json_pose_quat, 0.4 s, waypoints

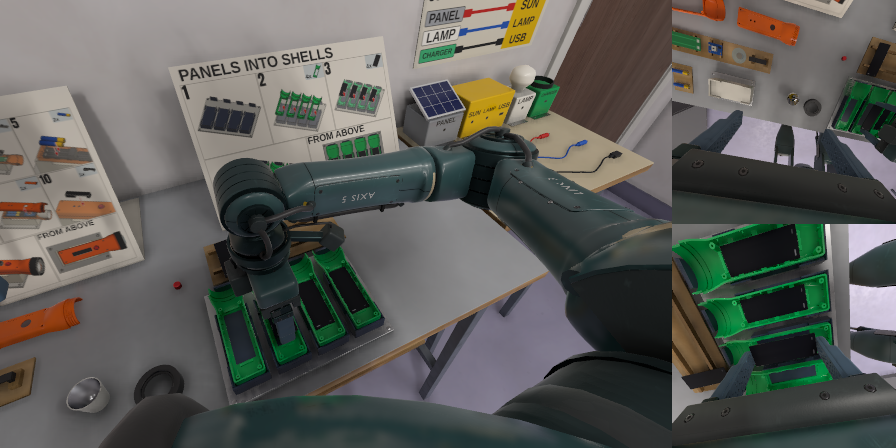R 358 -65 56, 0 1 -100, -100 1 0, 85. L 367 216 244, 0 0 -100, 0 -100 0, 110. Base. Head -26 46. Camera 102 -36 476, 63 -31 -72, -44 -90 0
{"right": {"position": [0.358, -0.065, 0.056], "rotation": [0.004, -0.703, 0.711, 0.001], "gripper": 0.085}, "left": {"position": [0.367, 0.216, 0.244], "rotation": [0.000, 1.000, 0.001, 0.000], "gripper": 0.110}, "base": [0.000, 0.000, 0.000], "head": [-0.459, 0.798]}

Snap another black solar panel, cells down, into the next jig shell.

{"right": {"position": [0.357, -0.064, 0.052], "rotation": [0.003, -0.706, 0.708, 0.001], "gripper": 0.076}, "head": [-0.460, 0.798]}
